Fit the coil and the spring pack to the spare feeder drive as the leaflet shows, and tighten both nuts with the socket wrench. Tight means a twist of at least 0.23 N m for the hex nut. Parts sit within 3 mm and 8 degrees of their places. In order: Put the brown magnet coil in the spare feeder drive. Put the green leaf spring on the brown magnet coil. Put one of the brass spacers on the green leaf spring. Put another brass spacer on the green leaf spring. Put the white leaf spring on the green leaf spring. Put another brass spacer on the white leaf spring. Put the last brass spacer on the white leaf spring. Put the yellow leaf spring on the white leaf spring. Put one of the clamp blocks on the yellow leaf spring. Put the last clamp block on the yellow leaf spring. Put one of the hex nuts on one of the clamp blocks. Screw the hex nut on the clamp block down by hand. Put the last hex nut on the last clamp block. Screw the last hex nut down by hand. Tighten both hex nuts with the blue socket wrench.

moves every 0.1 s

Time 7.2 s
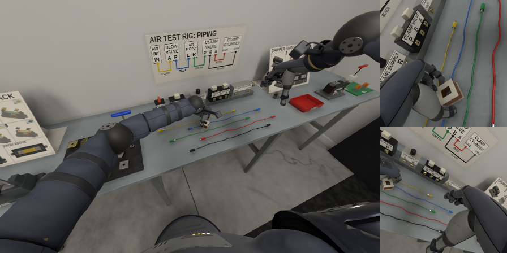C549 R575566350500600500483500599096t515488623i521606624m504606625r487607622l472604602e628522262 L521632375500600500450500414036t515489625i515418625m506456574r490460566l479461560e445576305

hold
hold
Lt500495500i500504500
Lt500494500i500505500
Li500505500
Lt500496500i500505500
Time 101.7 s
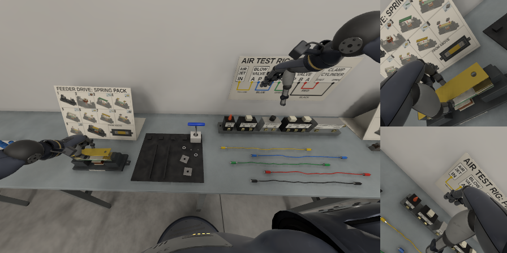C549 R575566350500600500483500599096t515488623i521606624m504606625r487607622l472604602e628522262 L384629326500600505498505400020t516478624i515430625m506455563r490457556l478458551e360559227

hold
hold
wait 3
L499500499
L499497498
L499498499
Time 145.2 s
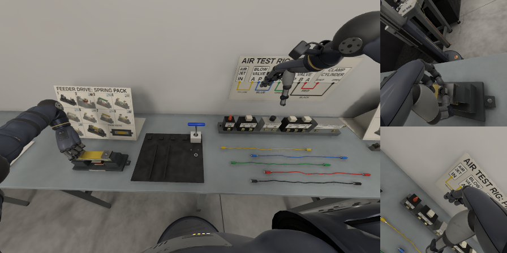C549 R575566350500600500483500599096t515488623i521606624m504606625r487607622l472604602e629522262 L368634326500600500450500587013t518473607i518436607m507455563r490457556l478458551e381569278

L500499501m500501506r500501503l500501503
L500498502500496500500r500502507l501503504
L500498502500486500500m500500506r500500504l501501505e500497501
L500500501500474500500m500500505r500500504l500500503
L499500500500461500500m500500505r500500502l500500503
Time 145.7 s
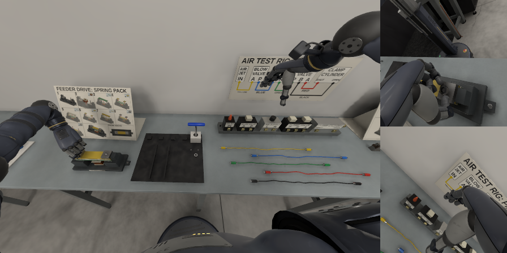C549 R575567350500600500483500599096t515488623i521606624m504606625r487607622l472604602e628522262 L368633327500600500434500575013t517473606i517434607m507456571r490459563l478460557e380569277

L499500500500451500500r500500502l501501502
L498500500501447500500l501501502
L498500500501447499500r500500502e473500452
L499499499501447499500r500501501l500500501
L500499499501447499500r500501501
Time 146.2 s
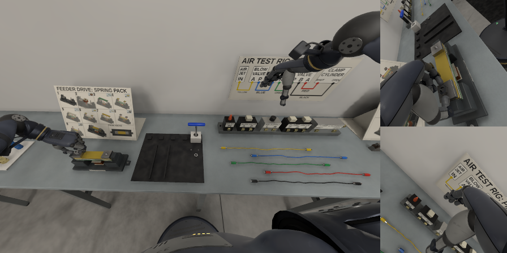C549 R575566350500600500483500599096t515488623i521606624m504606625r487607622l472604602e629522262 L367634327499600500400499490013t517473606i517434608m507456574r490459565l479461559e369570257

L500499500501446499500
L500499500501448500500
L500499499501452500500e489481458
L500499499501456500500
L500500499501461500500
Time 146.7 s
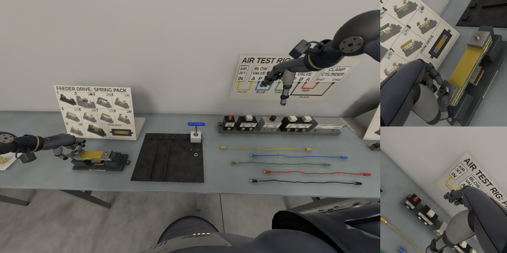C549 R575566350500600500483500599096t515488623i521606624m504606625r487607622l472604602e629522262 L367633327500600499454499411013t517473606i517434608m507456574r490460566l479461560e361563233

L501500499501466500500
L501500499501469500500
L501499500501470499500
L501500500501469499500
L500500500500469500500
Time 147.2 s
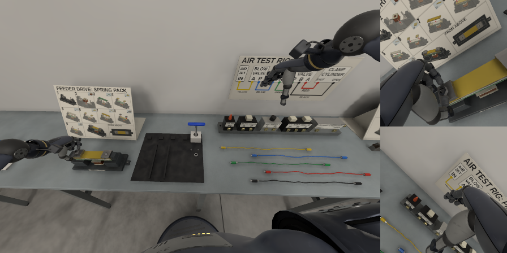C549 R575566350500600500483500599096t515488623i521606624m504606625r487607622l472604602e629522262 L367633327500600500510500400013t517473606i517434608m507456574r490460566l479461560e361560227

L500500499500469500500
L500500500500465500500
L500500500500459500500
L500500500500453500500
L500500500500449500500
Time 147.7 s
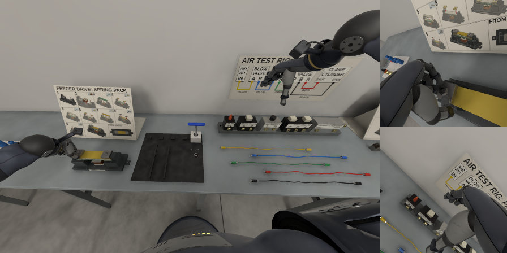C549 R575566350500600500483500599096t515488623i521606624m504606625r487607622l472604602e629522262 L367633326501600500568500427013t517473606i517434608m507456574r490460566l479461560e361563233

L500500500500447500500
L501500500499446500500
L501500500499451500500t500495500i500505500
L501500500499462500500
L501500499499475500500i501505500
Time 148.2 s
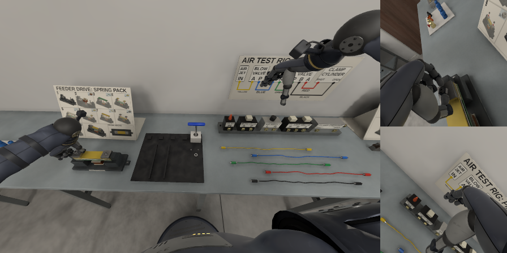C549 R575566350500600500483500599096t515488623i521606624m504606625r487607622l472604602e628522261 L367633326500600501600500506008t517470606i518437608m507456574r490460566l479461560e367572251

L501500499499488500500i501505500
Lt500501500i500505500
Li500501499
Lt500499498i500502498m500500498r500500498l500500499
L501501500499505500500t501496498i501504497m500500497r500500497l501500497
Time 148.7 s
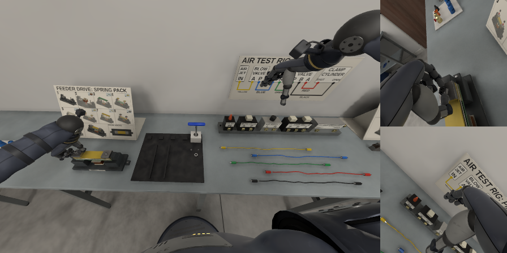C549 R575566350500600500483500599096t515488623i521606624m504606625r487607622l472604602e629522262 L367633326500600501599500516006t517469606i518440607m507456573r490460565l479461559e368574254

L501500500500516500500e495492490
L500500500500529500500t501495499i501506498m500500497r500500497l501499497
L500500500500542500500i501507497m500500497r500500497l501499497
L500500500500551500500t500495498m500500497
L500500500500554500500m500500497r500500497l500500498
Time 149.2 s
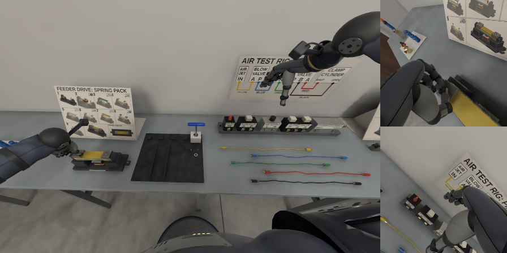C549 R575567350500600500483500599096t515488623i521606624m504606625r487607622l472604602e629522262 L367633326500600500586500449005t518468606i518440608m507456568r490460561l479460554e363568241

L500500500500552500500m500500497l500500498
L500500500501549500500
L500500500501546500500m500500497r500499498l500499498
L500500500500539500500
L500500501500533500500
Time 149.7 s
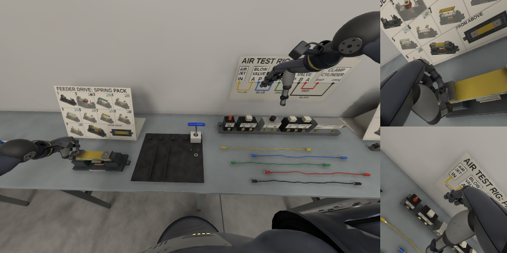C549 R575566350500600500483500599096t515488623i521606624m504606625r487607622l472604602e629522262 L367633327500600499526500403005t518468606i518440608m507456564r490459558l479460552e361561227

L500500501500531500500m500499498r499499498l500499499
L500500501501531500500
L500500501501531500500
L500500501500531500500
L500501501500532500500
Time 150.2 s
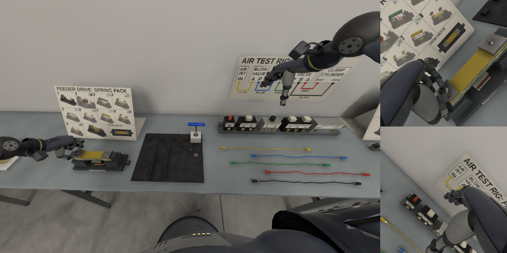C549 R575566350500600500483500599096t515488623i521606624m504606625r487607622l472604602e629522262 L367633327500600500464500407005t518468606i518440608m507455563r490458556l478459551e361562229

L500501501500538500500
L500501501500544500500
L500501501500549500500e508513541
L501501501500553500500
L501501501500554501500
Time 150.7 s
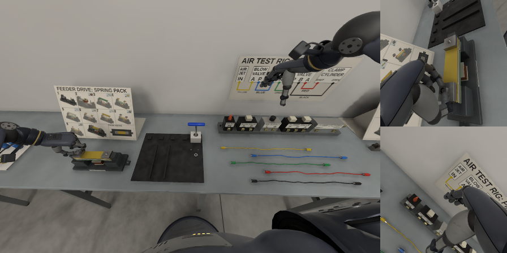C549 R575566350500600500483500599096t515488623i521606624m504606625r487607622l472604602e629522262 L367633327500600501409501458005t519468606i518440608m507455563r490458556l478459551e364569247

L501501500499554501500t498496498i501507497r500499500
L501501500499547501500t499498499i500503499
L501500500498536501500t500501500i500499500r500501500
L500500500498521501500t500502500i500498500r500501500
L500500500499509500500t500503500i500497500
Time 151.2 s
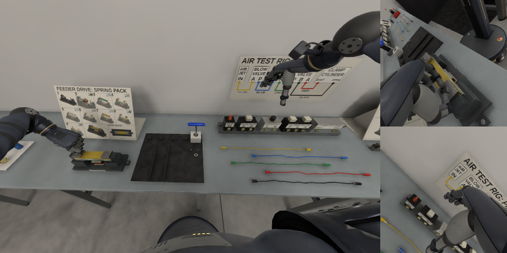C549 R575566350500600500483500599096t515488623i521606624m504606625r487607622l472604602e629522261 L368633327501600501405500530007t519469606i518438608m507455563r490459556l478459551e374571267

Lt500504501i500496500
Lt500504500
Lt499502500i499497500m500501504r500500503l500500502
Lm500502507r500501503l500501503
L500500500500499501500m500501508r500501507l501502506
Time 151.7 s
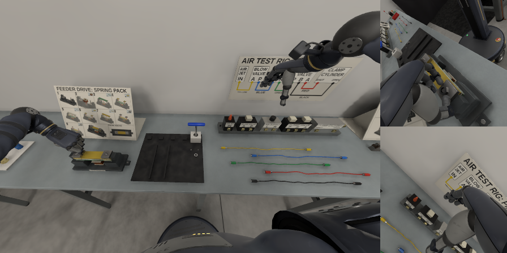C549 R575566350500600500483500599096t515488623i521606624m504606625r487607622l472604602e629522262 L368633327500600501405500531013t518473606i517434608m507457568r490459559l478459553e374571268

L500500500500491501500m499500507l501502505
L499500500500480500500m499500505l500500503
L498501499500466499500r500500502l500500502e483497468
L499500499500453499500r500500502l500500502
L499500498500445500500r500500502
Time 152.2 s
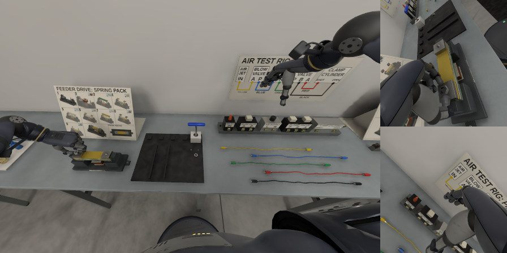C549 R575567350500600500483500599096t515488623i521606624m504606625r487607622l472604602e629522261 L367634327500600500401500483013t518473606i517433608m506457574r490460564l478461558e368571255

L499499499501444500500
L500498499501448499500r500500501
L500498500501452499500
L500500500501456500500
L500500499501462500500
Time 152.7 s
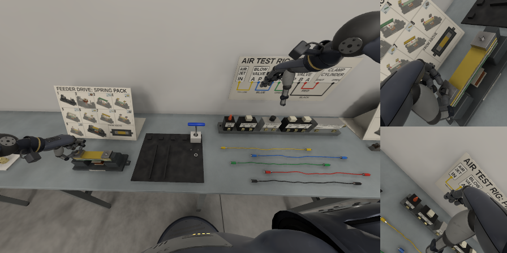C549 R575566350500600500483500599096t515488623i521606624m504606625r487607622l472604602e629522262 L367634327500600499461499408013t518473606i517433608m506457574r490460566l478461559e361564231

L500500499501467500500
L500500499501469500500
L501500500501469500500
L501500500500469499500
L500500500500469499500
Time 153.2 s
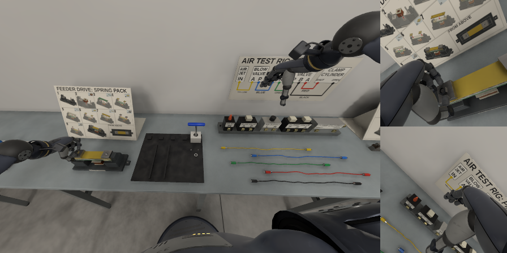C549 R575566350500600500483500599096t515488623i521606624m504606625r487607622l472604602e629522262 L367634327500600500512500401013t518473606i517433608m506457574r490460566l478461559e361561227

L500500500500468500500
L500500500500461500500
L500499500500452500500
L499499500500446500500
L500500500500444500500t500497500i501503500
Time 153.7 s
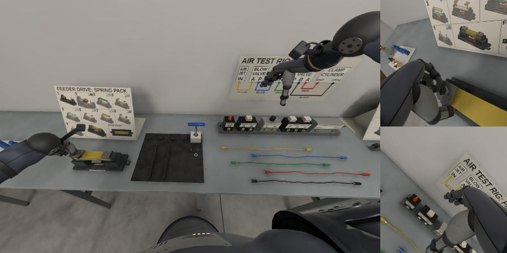C549 R575566350500600500483500599096t515488623i521606624m504606625r487607622l472604602e629522262 L367633326501600501578500438013t518473606i517433608m506457574r490460566l478461559e362567235

L500501500499453501500t500495500i501505500
L501501500499465501500i501505500
L501500499499479500500i500505500
Lt499501500i500505500
Lt500502499i500501499
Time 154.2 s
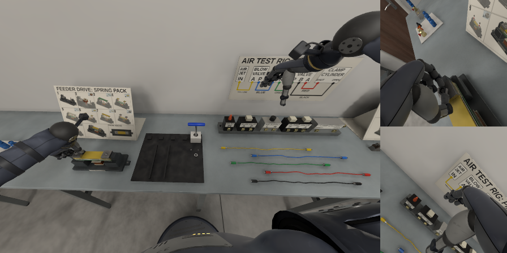C549 R575566350500600500483500599096t515488623i521606624m504606625r487607622l472604602e629522262 L367633326500600501599500488006t517469607i518439609m506457574r490460566l478461559e366574247

Lt500500499i501503498m500500499r500500499l501500499
Lt501496498i501505497m500500497r500500497l501500497
L500500500500509500500t500495498i501506497
L500500500500521500500t500495498i501507497m500500497r500500497
L500500500500535500500t500495498m500500497r500500497l500500498
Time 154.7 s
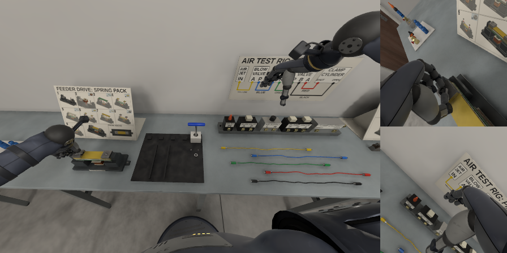C549 R575566350500600500483500599096t515488623i521606624m504606625r487607622l472604602e629522262 L367633326500600500595500467004t518468606i518440608m506457570r490460563l479461556e365573243

L500500500500546500500m500500497l501500498
L500500500500552500500m500500497r500500497l501499498
L500500500500552500500m500500497r500500497l500499498
L500500500500546500500
L500500500501539500500m501500497r500499497l500500498
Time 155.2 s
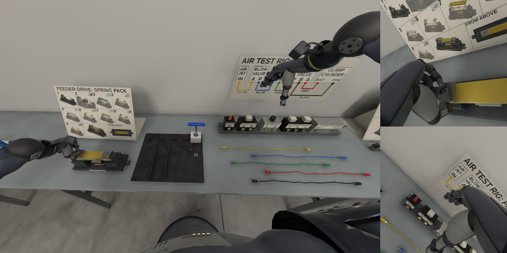C549 R575566350500600500483500599096t515488623i521606624m504606625r487607622l472604602e629522262 L367633327500600499534499406004t518467606i518440608m506457566r490460559l479460553e361564228

L500500500501535500500
L500500501500533500500m500499498l500499498
L500500501500532500500
L500500501501532500500m500499499r500499499
L499500501501532500500
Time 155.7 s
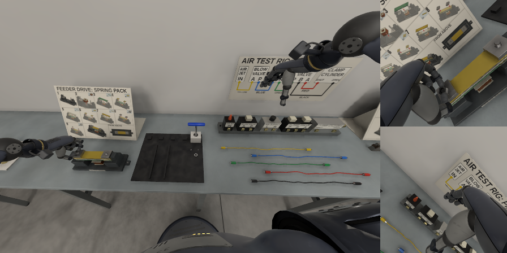C549 R575566350500600500483500599096t515488623i521606624m504606625r487607622l472604602e629522262 L367633327500600500475500403005t518467606i518440608m506456563r490459556l478459551e361563228

L500501501500535500500
L500500501500539500500r499498499
L500501501500543500500
L500501501500548500500e509515541
L501501501500553501500
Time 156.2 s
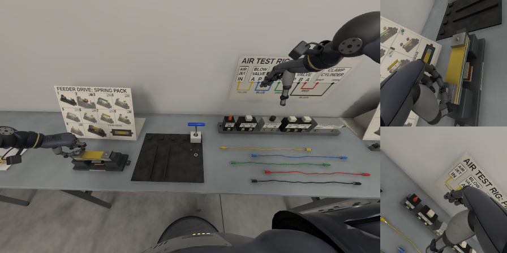C549 R575567350500600500483500599096t515488623i521606624m504606625r487607622l472604602e629522262 L367634327500600501414501449005t519467606i518440608m507455563r490457556l478458551e363570241

L501501501499555501500
L501501501499555501500
L501501500499555501500
L501501500498551501500t499497499i501505498
L501500500498540501500t500499500i500501500
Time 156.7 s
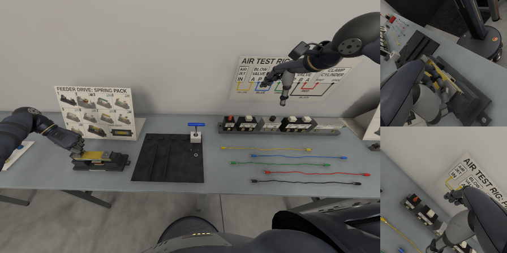C549 R575567350500600500483500599096t515488623i521606624m504606625r487607622l472604602e629522262 L368634327500600502406500535005t519467606i518440608m507455563r490457556l478458551e375573269

L500500500498527501500t500501500i500499500
L500500500499514501500t500503501i500497500
Lt500504500i500496500
Lt499505501i499496500
L500500499499500500500t499502500i499496500m500500502r500501501l500501501
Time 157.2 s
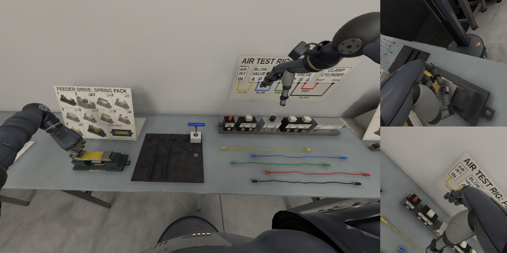C549 R575567350500600500483500599096t515488623i521606624m504606625r487607622l472604602e629522262 L368634327500600501418500557012t519472607i518435608m507455563r490457556l478459551e379573274

Lm500501506r500501502l501502503
Lt499500499i500499499m500502507r500502506l501502505
Lm500501507r500501504
Lm499500505r501503504
L499500500500495500500m499499504r500501505l500500502
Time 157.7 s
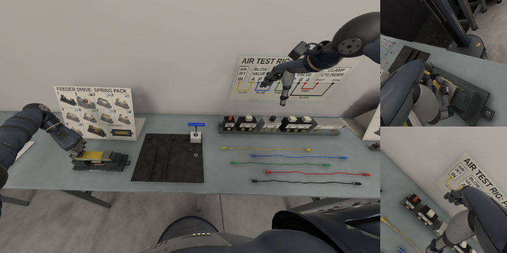C549 R575567350500600500483500599096t515488623i521606624m504606625r487607622l472604602e629522262 L368634327500600500417500557012t518473606i518433607m506457572r490460562l479461556e379573274

L499500500500484500500e492498490
L499500500500471500500l500500502
L499500500500457500500
L499500499500448500500r500500501l500500502
L498499499501444499500e473497441
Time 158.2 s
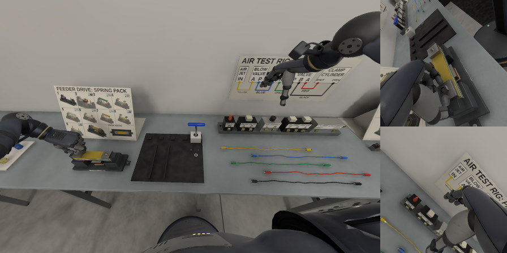C549 R575567350500600500483500599096t515488623i521606624m504606625r487607622l472604602e629522261 L368634327499600500400499500013t518473606i518433607m506456574r490460566l478461558e371574260

L499499499501443499500l501500501
L499499499501443499500
L500499499501446499500
L500498499501453500500
L500499499501459500500
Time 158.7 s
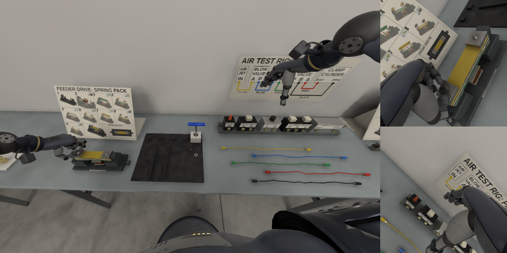C549 R575566350500600500483500599096t515488623i521606624m504606625r487607622l472604602e629522262 L367633327499600499451499413013t518473606i518433607m506456574r490460566l479461559e362567233

L500500500501463500500
L500500499501466500500
L501500499501468499500
L501500500501469499500
L501500500500468500500
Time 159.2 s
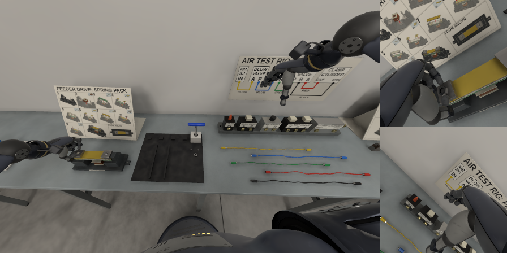C549 R575566350500600500483500599096t515488623i521606624m504606625r487607622l472604602e629522262 L367634327500600500510500400013t518473606i518433607m506456574r490460566l479461559e361562226

L500500500500466500500
L500500500500464500500
L500500500500459500500e503517513
L499499500500451500500
L500500499500452500500t500495500i500505500
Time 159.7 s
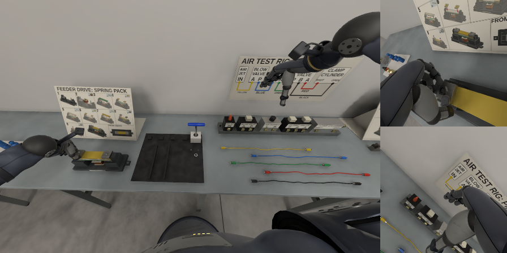C549 R575567350500600500483500599096t515488623i521606624m504606625r487607622l472604602e629522262 L367634326501600501576500435013t518473606i518433607m506456574r490460566l479461559e362569232

L500499500500461501500
L500500500499474501500
L500501499499488500500i501505500
Lt500501500i501505500
Lt500504500
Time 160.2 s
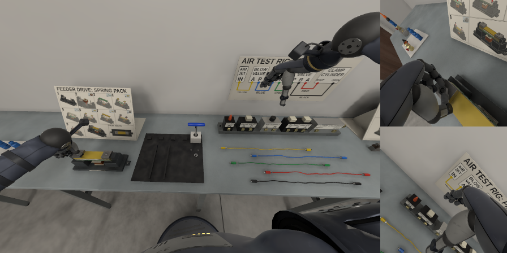C549 R575567350500600500483500599096t515488623i521606624m504606625r487607622l472604602e629522262 L367634326500600501592500462006t518469606i518439608m506456574r490460566l479461559e365575240

L500500500t500500499i500501499
L500500500500506500500t500497499i500503498m500500498r500499498l500500498
L501500500500517500500t500494498i500505497m501500497r500500497
L500500500500531500500l501500497
L500500500500544500500t500494498i501506497m500500497r500500497
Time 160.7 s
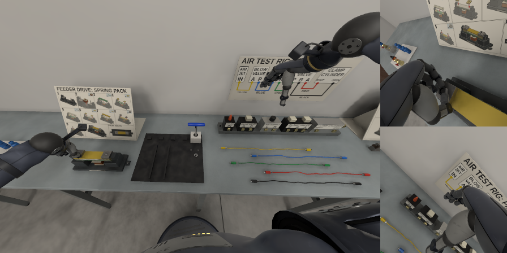C549 R575567350500600500483500599096t515488623i521606624m504606625r487607622l472604602e629522262 L367634326500600500580500440005t518468606i518440607m507456571r490460564l479461557e363572234

L500500500500548500500m500500497r500500497l501499498
L500500500500544500500i501507497m500500497r500500497l500500498
L500500500500539500500m500500497r500500497l500500498
L500500500500536500500m500500497l500500498
L499500501501534500500m500500497r500499497l500499498
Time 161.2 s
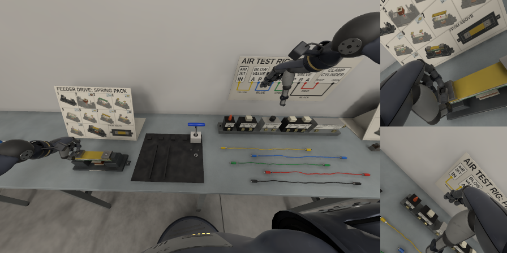C549 R575567350500600500483500599096t515488623i521606624m504606625r487607622l472604602e629522262 L367634327500600499515499401004t518467606i518440608m506456567r490460560l479460554e361564226

L499501501501533500500
L499501501500533500500m500499497r500499498l500499498
L499501501500534500500
L500501501500535500500
L500501501500539500500r499499499l500499499
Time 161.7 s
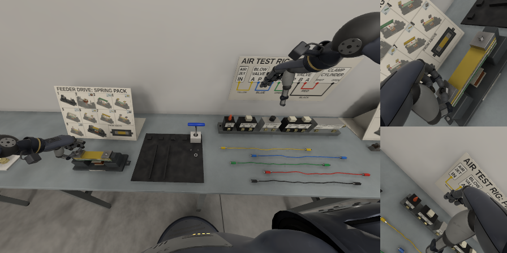C549 R575567350500600500483500599096t515488623i521606624m504606625r487607622l472604602e629522262 L367634327500600500448500415005t518468606i518440608m507455563r490459557l478459551e362568230

L500501501500546500500e507517535
L500501501500552500500
L500501501499555500500r500498499
L501501501499555501500
L501501501499555501500
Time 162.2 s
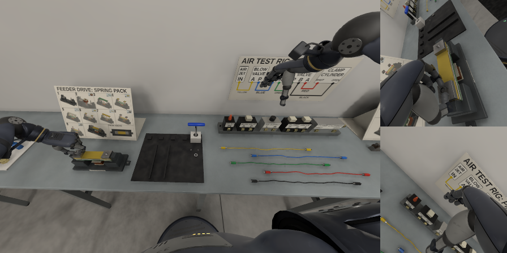C549 R575567350500600500483500599096t515488623i521606624m504606625r487607622l472604602e629522262 L367634327500600502400500494005t519467606i518440608m507455563r490457556l478458551e368576254

L501501500499555501500
L501501500498556501500e528492552
L501501500498552501500t499497498i501504498
L500500500498542501500t500499500i500501500
L500500500499529501500t500501500i500499500
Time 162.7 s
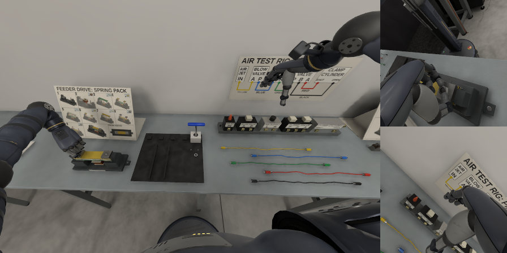C549 R575567350500600500483500599096t515488623i521606624m504606625r487607622l472604602e628522262 L368634327501600501428500569005t519467606i518439608m507455563r490457556l478458551e380573276

L501500500499515501500t500503501i500498500
L500501499t500504500i500497500
Lt500505501i500496500
Lt500503500
L500499500t499501500i499498500m500501505r500502504l500502504
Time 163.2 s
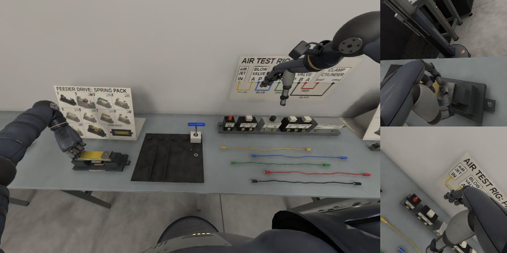C549 R575566350500600500483500599096t515488623i521606624m504606625r487607622l472604602e629522262 L368634327500600501438500578013t519473607i518435608m507455563r490457556l478458551e381573277

Lm500502507r500501503l500501503
Lm500501509r500502507l501502506
L500500500500492500500m500500506r500501504e497496499
L500500500500480500500m500499504r500500504l500500503
L499500500500466500500r500500502l500500502
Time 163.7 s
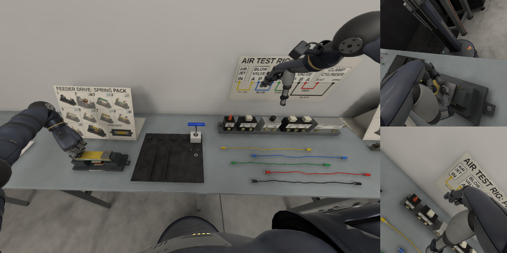C549 R575567350500600500483500599096t515488623i521606624m504606625r487607622l472604602e628522261 L368634327500600500428500569012t518473606i517434608m507457573r490459563l478460557e380572276

L499500500500455500500m500500502r500500502l500500502
L498500500500448499500l501501502
L498499499501446499500r500500502
L499499499501446500500r500501501e473499443
L499499499501446500500r500501501
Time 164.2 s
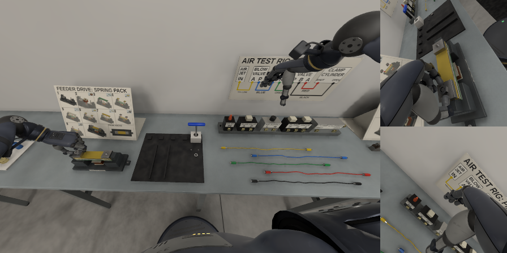C549 R575566350500600500483500599096t515488623i521606624m504606625r487607622l472604602e629522262 L367634327499600499403499474012t518473606i517434608m507457574r490459566l479461559e369575255

L500499500501446499500
L500499500502446499500
L500499499502451499500
L500499499501458499500
L500500499501462500500
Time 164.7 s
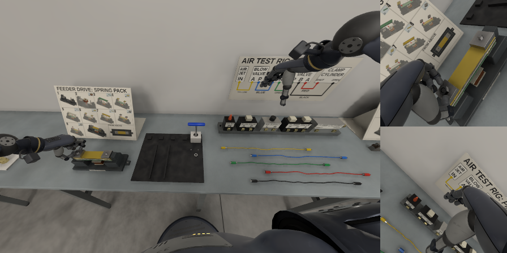C549 R575566350500600500483500599096t515488623i521606624m504606625r487607622l472604602e629522262 L367634327500600499459499409012t518473606i517434608m507457574r490460566l479461559e362567231

L501500499501465500500
L501499500501467500500
L501500500500468499500
L500500500500467499500
L500500499500466500500
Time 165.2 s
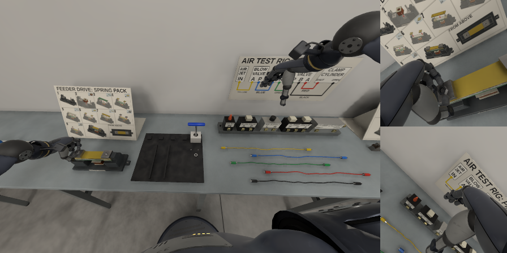C549 R575566350500600500483500599096t515488623i521606624m504606625r487607622l472604602e629522262 L367634327500600500520500402012t518473606i517434608m507457574r490460566l479461559e361563226

L500499500500464500500
L500500500500460500500
L500500500500454500500
L500500500500448500500
L500500500500446500500e510524538
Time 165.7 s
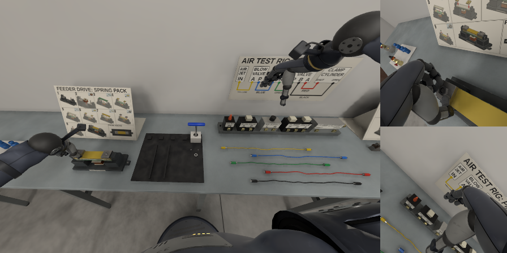C549 R575566350500600500483500599096t515488623i521606624m504606625r487607622l472604602e629522262 L367634326501600501585500448012t518473606i517434608m507457574r490460566l479461559e363571234

L500500500499445500500
L501500500499445500500
L502501500499451500500t500495500i501505500
L502501499498462500500
L501500499498474500500i501506500
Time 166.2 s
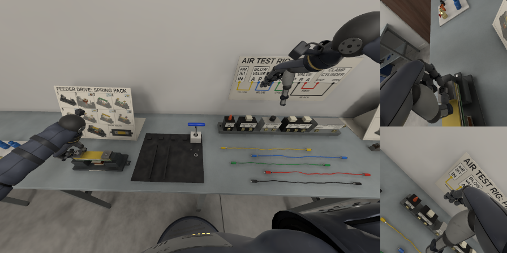C549 R575567350500600500483500599096t515488623i521606624m504606625r487607622l472604602e629522261 L367634326500600501596500529006t518469607i518438608m507457574r490460566l479461559e371583254

L500500499499488500500t500498500i501506500
Lt500501500i500501499
Lt500501499i500502498m500500499
Lt500497498i500504497m500500497r500500497l500500498
Lt500495497i501506497l501500497
L501500500500501500500i501505498m500500497r500500497
